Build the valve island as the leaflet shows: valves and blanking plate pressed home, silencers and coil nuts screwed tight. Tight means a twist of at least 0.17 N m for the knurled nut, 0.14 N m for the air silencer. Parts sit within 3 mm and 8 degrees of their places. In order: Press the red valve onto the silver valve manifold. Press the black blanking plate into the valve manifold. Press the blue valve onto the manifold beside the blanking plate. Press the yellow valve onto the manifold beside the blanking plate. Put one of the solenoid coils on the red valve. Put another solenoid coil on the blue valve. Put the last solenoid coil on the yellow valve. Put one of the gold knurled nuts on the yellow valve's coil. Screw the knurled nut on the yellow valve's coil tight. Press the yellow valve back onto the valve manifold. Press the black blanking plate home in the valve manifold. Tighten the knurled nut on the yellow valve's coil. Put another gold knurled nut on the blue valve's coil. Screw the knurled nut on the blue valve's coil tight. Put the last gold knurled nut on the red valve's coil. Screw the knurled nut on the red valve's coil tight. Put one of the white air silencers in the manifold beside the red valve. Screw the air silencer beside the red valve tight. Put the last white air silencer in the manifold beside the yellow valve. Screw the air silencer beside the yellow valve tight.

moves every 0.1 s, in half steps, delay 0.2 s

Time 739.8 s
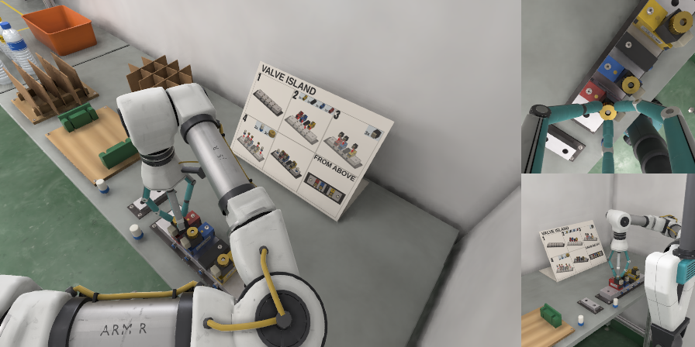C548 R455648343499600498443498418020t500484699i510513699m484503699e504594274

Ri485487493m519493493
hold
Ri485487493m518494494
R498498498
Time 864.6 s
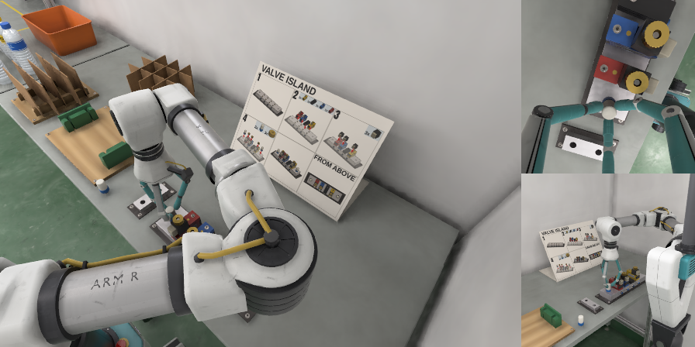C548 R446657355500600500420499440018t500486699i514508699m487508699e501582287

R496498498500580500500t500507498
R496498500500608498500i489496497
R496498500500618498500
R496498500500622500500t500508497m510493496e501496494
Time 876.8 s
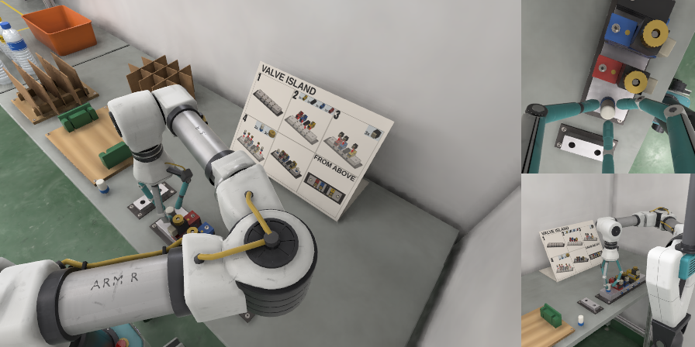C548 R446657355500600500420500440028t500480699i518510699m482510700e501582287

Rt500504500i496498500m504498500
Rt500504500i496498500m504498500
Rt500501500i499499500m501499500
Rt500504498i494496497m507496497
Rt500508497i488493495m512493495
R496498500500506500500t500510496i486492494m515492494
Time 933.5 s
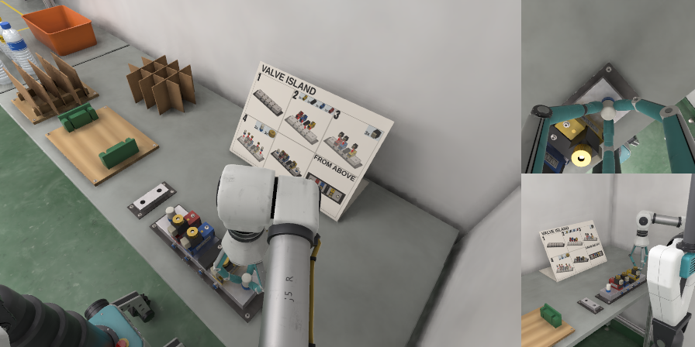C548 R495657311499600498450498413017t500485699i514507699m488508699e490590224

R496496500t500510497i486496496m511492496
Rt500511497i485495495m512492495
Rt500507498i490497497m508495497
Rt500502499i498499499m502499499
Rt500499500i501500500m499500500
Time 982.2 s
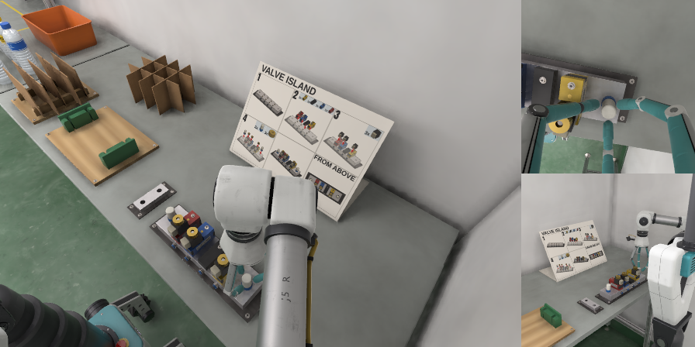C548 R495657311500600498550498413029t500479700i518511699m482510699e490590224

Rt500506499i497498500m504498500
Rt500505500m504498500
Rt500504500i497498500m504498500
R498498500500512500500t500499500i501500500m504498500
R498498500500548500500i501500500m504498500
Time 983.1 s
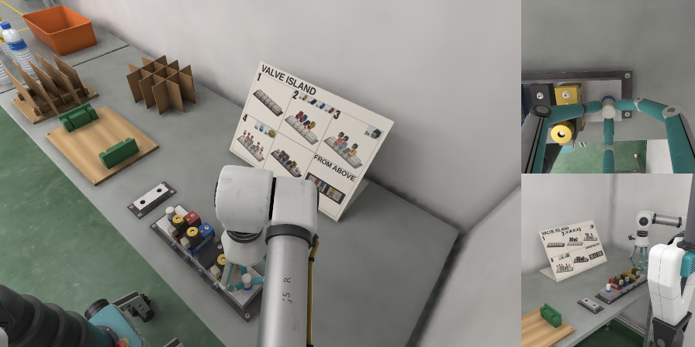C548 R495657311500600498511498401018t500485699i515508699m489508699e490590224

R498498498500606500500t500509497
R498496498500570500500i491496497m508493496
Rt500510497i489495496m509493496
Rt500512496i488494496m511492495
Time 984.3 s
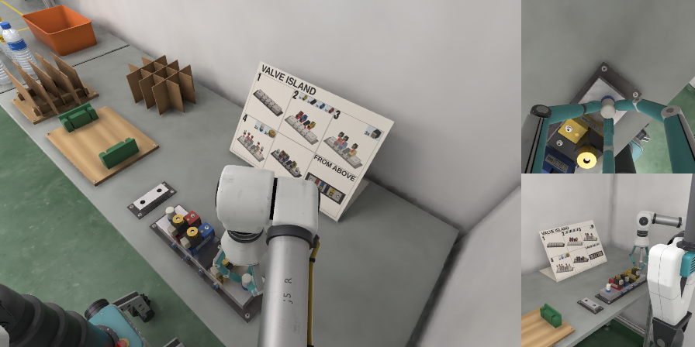C548 R495657311499600499447498415021t500482700i516509699m487508699e490591223

Rt500497500m497502500
R498498500m498501500
Rm497501500
Ri501501500
R496498500500490500500
R496496500500458500500m499500500
R496496500500424500500
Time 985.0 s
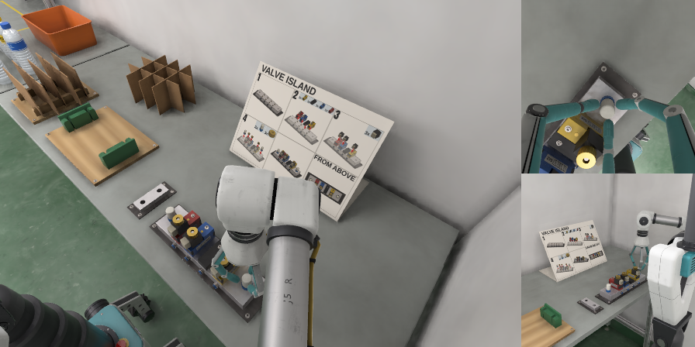C548 R495657311499600498447498415028t500479700i518510699m483510699e490591223

R496496500500404500500m499500500
R498498500500398500500
R498498500500396500500
R498498500500402500500
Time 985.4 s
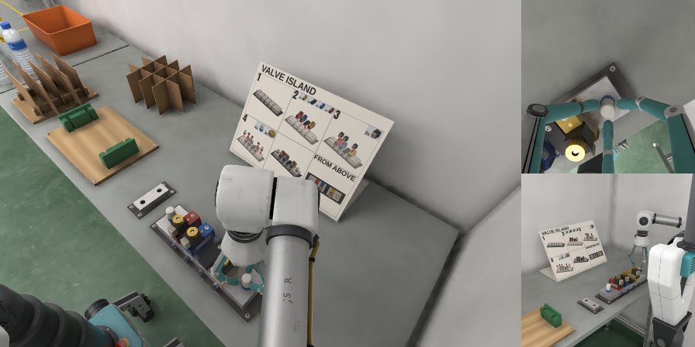C548 R495657311499600498489498401029t500479700i518510699m482510699e490591224

R496498502500422500500
R496498502500448500500
R496498500500472500500
hold
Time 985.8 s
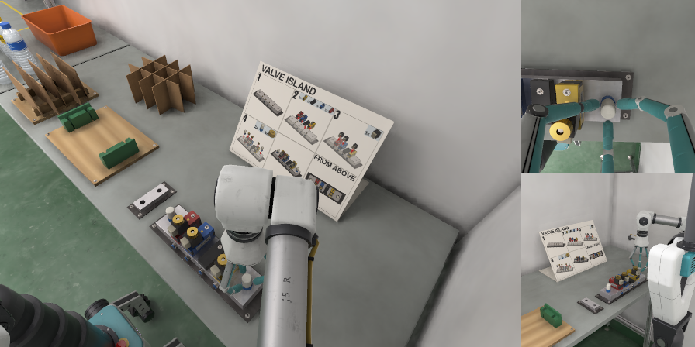C548 R495657311500600498543498410029t500479700i518510699m482510699e490591224

hold
hold
hold
hold
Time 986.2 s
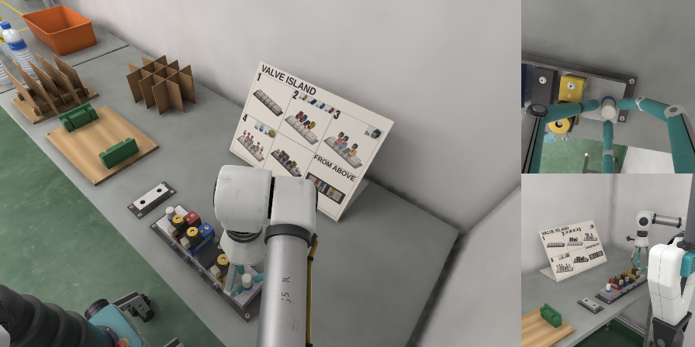C548 R495657311500600498550498413029t500479700i518510699m482510699e490591224

hold
R498498502
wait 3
Rt500502500i499500500m501500500
Rt500505500i496498500m504498500
Rt500505500
Rt500505500i496498500m504498500
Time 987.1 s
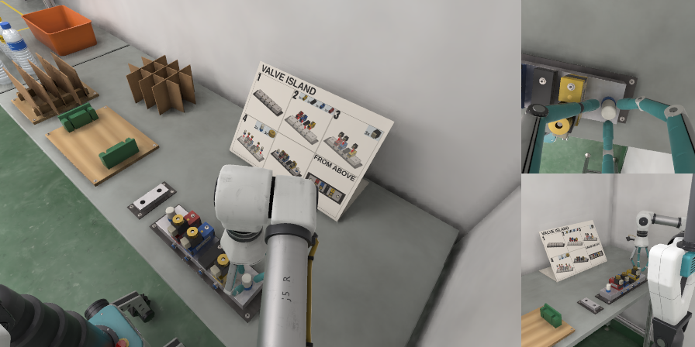C548 R495657311500600498550498413027t500480700i518510699m482510699e490591224

Rt500505500i496497500m504498500
Rt500501500i500499500m504497500
Rt500503499i496498499m503498499
Rt500508497i491495497m508495497
R498498500500502500500t500509497i489494496m509495496
R498498500500528500500
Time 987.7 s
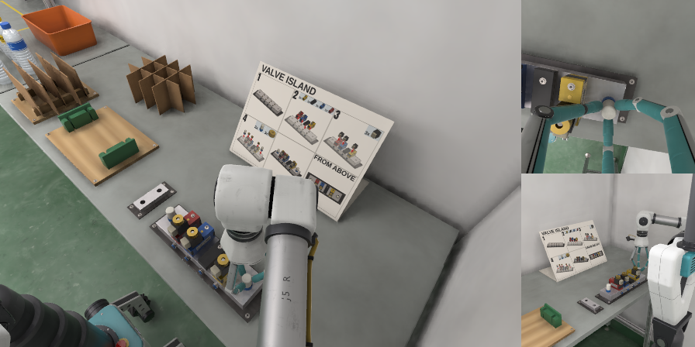C548 R495657311500600498550498413018t500485700i514508700m487508700e490591224

R498498500500568500500
R498498500500600498500
R498498498500614498500m508494496e497490492
R498498498500616500500
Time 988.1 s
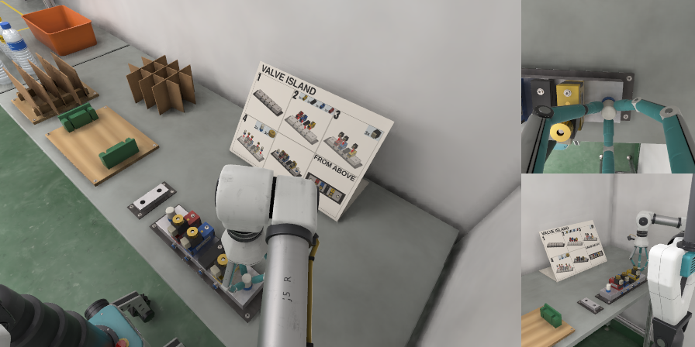C548 R495657311500600498519498402017t500486700i514507700m487508699e490592224

R498496498500616500500
R498496498500588500500t500509497i488495496m509493497
R498496498500550500500t500510497m510493497
Rt500511496i487495495m511493496
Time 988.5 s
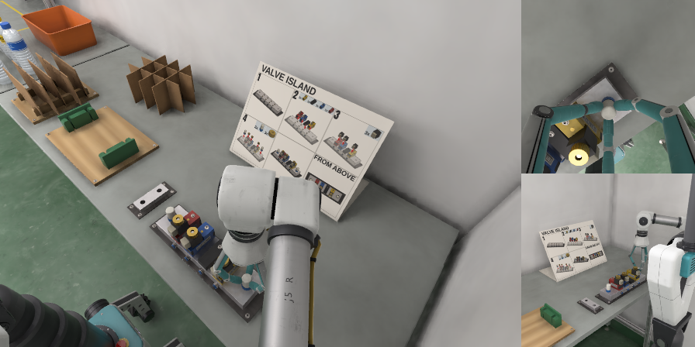C548 R495657311499600499454498411017t500486700i514507699m487508699e490591224

Rt500512496i486494495m513492495
hold
Rt500510496i487494495m512492495
Rt500505498i494497498m505497498
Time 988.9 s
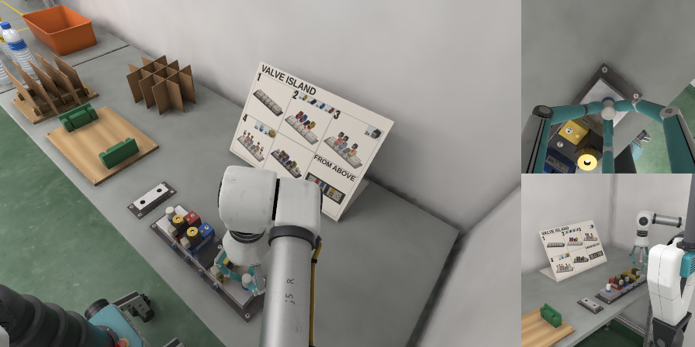C548 R495657311498600499447498415020t500484699i514508699m486508699e490590223

Rt500499500i501500500m499500500
Ri501501500m499501500
Rt500499500i501501500m499501500
Rt500499500i502502500m498501500
R496498500t500497500i503502500m497502500
Rt500496500
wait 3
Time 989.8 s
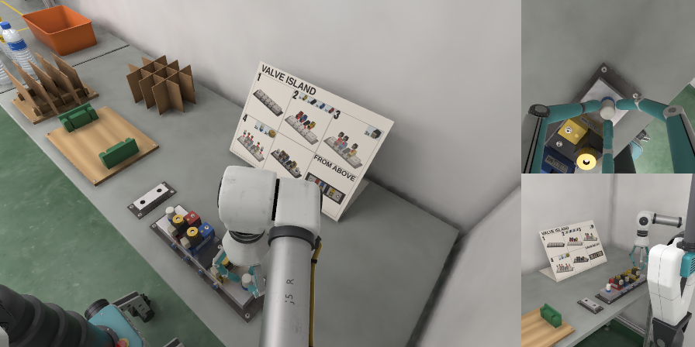C548 R495657311499600499447498415028t500480700i518510699m483510699e490590223

R496498500500474500500
R496498500500440500500
R496498500500412498500
R496498500500400498500
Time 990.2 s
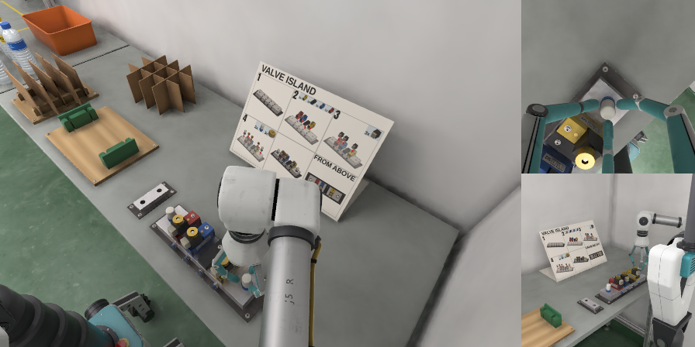C548 R495657311499600498460498409028t500479700i518510699m482510699e490591224

R496496500500396500500
R496496502500396500500
R496496502500412500500
R496498500500434500500
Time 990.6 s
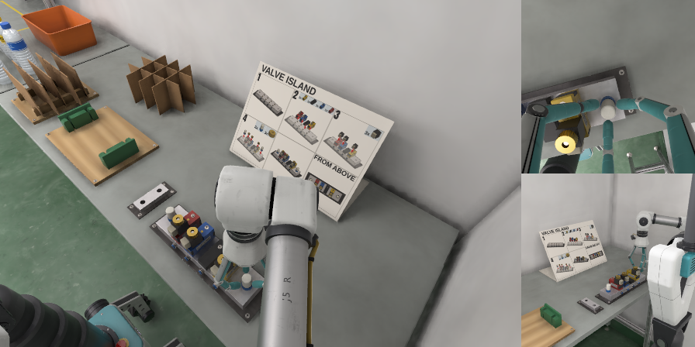C548 R495657311500600498521498402028t500479700i518510699m482510699e490591224

R496498500500462500500
R498498500500482500500
hold
hold
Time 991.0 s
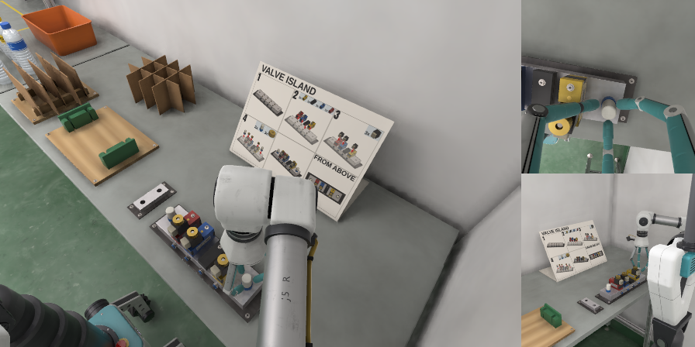C548 R495657311501600498549498413028t500479700i518510699m482510699e490591224

hold
Rt500504500i497498500m503498500
Rt500505500i496498500m504498500
Rt500505500i496498500m504498500
Rt500505500i496498500m504498500
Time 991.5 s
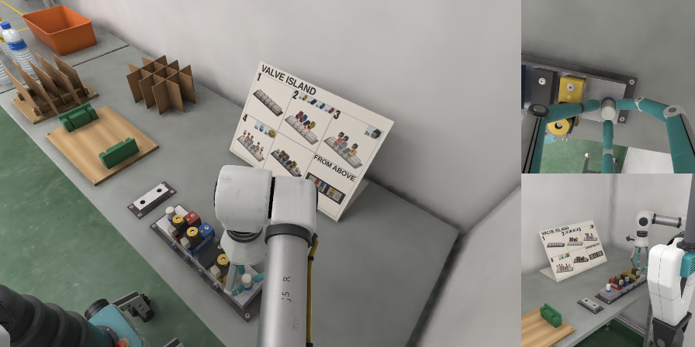C548 R495657311501600498550498413022t500483700i515509699m485509699e490591224

Rt500505500i499500500m504497500
Rt500503499i496498499m504498499
Rt500507497i490494496m509495496
Rt500508496i488492495m511494495
R496498500500512500500t500507497i490494496m510495496
R496496500500548500500
R496496500500584500500i490494496
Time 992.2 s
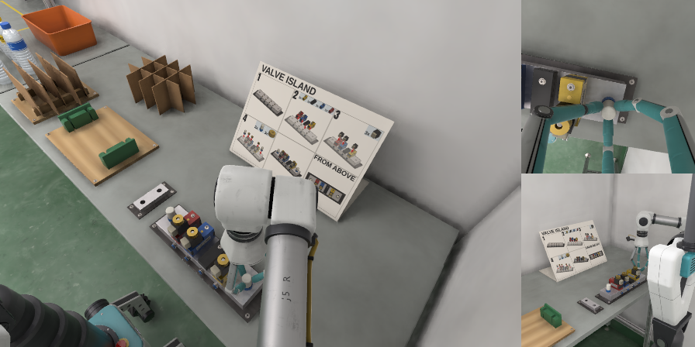C548 R495657311501600498549498413017t500486699i514508699m487507699e490591224

R498496500500608500500t500507498i488495496m509493496
R496496500500616500500
R496496500500618498500t500508498i487495496
R496496500500606498500
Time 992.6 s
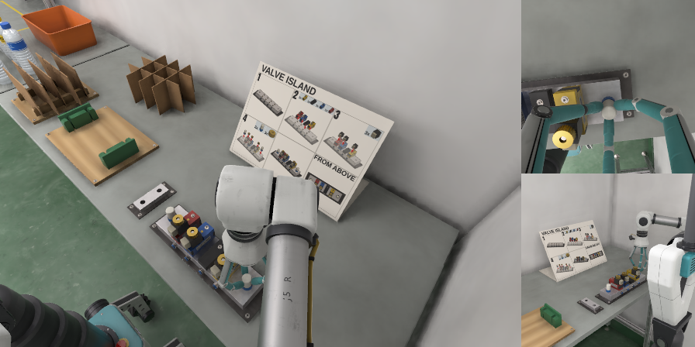C548 R495657311499600498502498400017t500486699i514507699m488508699e490591224

R496496498500568500500t500509497i486495495m510493496
R496496498500532500500
Rt500510497i484494495m511492496
Rt500511496
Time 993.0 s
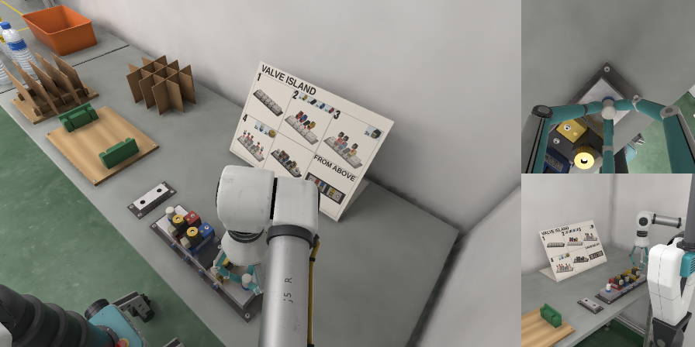C548 R495657311499600499448498414017t500485699i514507699m488507699e490591224

Rm512492495
Rt500507498i490496497m508495497
Rt500502499i498499499m502499499
Rt500499500i501500500m499500500
R496496500t500499500i501501500m499501500
Rt500499500i501501500m498501500
Rt500498500i502502500m498502500
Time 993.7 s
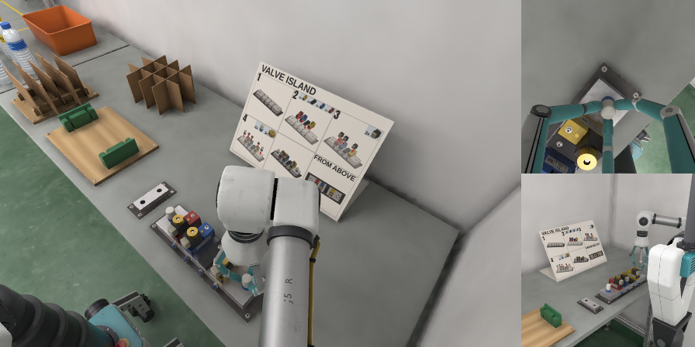C548 R495657311499600498447498415022t500483699i516508700m486508699e490591224

Rt500497500i502502500m497502500
hold
Rm498501500
Rt500499500
R498498500500490500500i500501500
R498498500500458500500e497490494
R498498500500424500500m499500500
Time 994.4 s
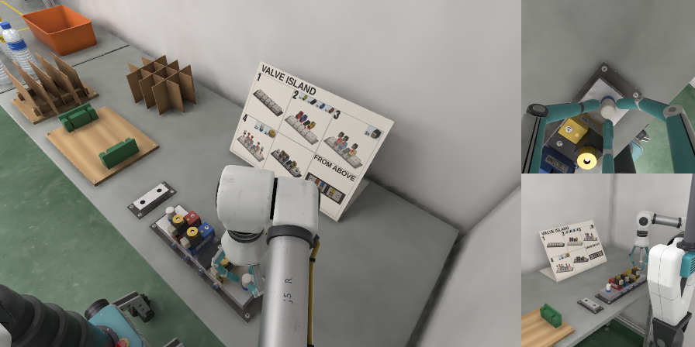C548 R495657311499600498447498415028t500479699i518510700m483510699e490591224

R496496500500404500500
R496498498500398500500
R496498500500396500500
R498498500500402500500
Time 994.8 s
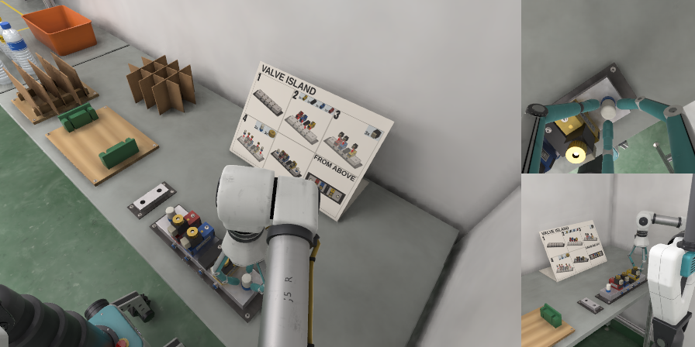C548 R495657311499600498489498401029t500479699i518510700m482510699e490591224

R498498500500422500500
R498498500500448500500
R498498500500472500500
hold
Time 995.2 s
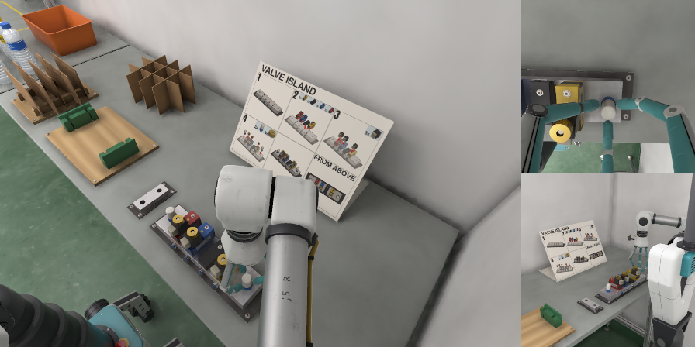C548 R495657311500600498543498410029t500479699i518510700m482510699e490591224

hold
hold
Rt500504500i496498500m503499500
Rt500505500i495497500m504498500
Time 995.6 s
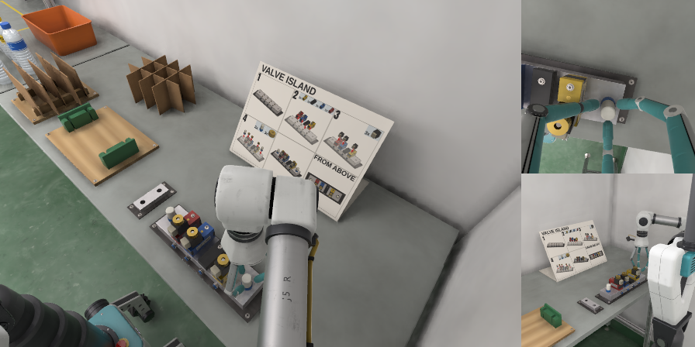C548 R495657311501600498550498413029t500479699i518510700m482510699e490591224

Rt500505500i495497500m504498500
Rt500505500i495497500m504498500
R496496498t500501500i499499499m504498500
Rt500502499i496498498m503499499
